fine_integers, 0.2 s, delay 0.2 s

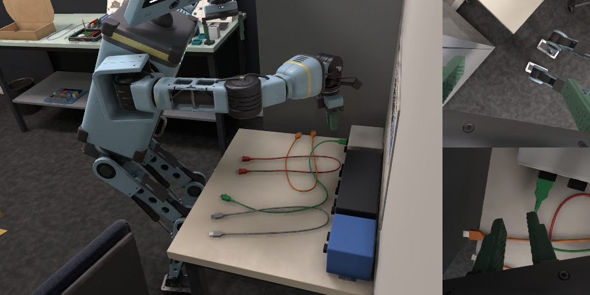R 658 -129 92, 11 2 -99, 21 -98 0, 25. L 309 95 322, 9 -31 -95, -97 -26 0, 110. Base. Camera 483 -1288 819, -14 81 -56, 99 9 -11
65765,-12873,9191,-31093,-3237,-1771,2467,30942,9542,32237,23161,-17720,3913,11000,0,0,0

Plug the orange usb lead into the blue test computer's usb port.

63405,-9359,9051,-28650,-11643,-1754,2467,30936,9532,32251,23166,-17723,3918,11000,17,-2,1
